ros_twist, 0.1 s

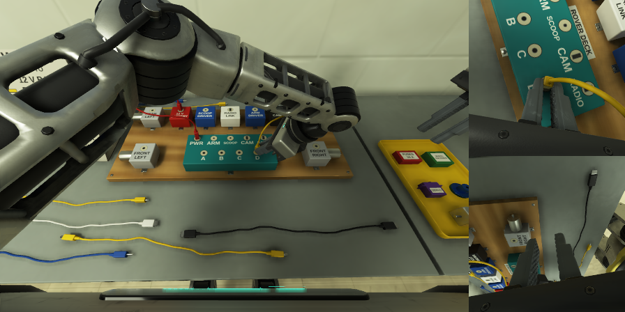R 359 -393 201, -8 40 -92, -98 -19 0, 22. L 414 -74 83, 27 49 -83, 88 -48 0, 11. Base. Head 0 53. Camera 114 0 449, 60 0 -80, 0 -100 0

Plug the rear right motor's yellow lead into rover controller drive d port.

right_twist: {linear: {x: 0.000, y: 0.000, z: 0.000}, angular: {x: 0.00, y: 0.00, z: 0.00}}
right_gripper: {position: 0.022}
left_twist: {linear: {x: 0.000, y: 0.000, z: 0.000}, angular: {x: 0.00, y: 0.00, z: 0.00}}
left_gripper: {position: 0.026}
cmd_vel: {linear: {x: 0.000, y: 0.000}, angular: {z: 0.00}}
head: {pan: 0.00, tilt: 0.00}
